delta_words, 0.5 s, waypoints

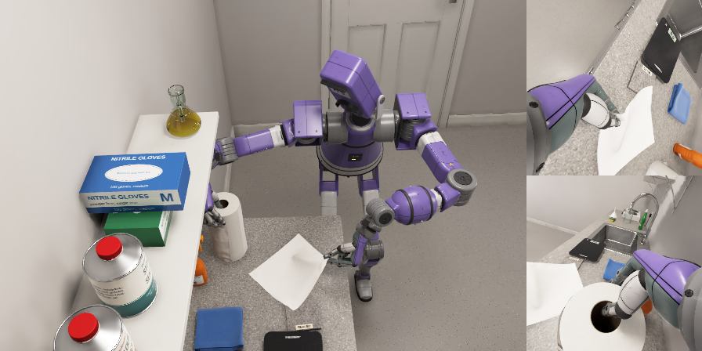R -218 1131 1018, 36 93 -9, -7 -7 -100, 27, tips 14 11 124, 22 53 127, 4 54 129, -13 49 123. L 112 1262 944, -94 34 4, -24 -74 62, 0, tips 11 -38 125, 17 -49 125, 6 -45 63, -10 -43 56. Camera 1342, -5 68 73, 100 7 0

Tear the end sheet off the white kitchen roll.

R left 1 down 1 tipaway 0 close 15t506555480i495469484m501479489r501497499 L right 0 tipaway 0t505484495i502512496m500500500r500501501
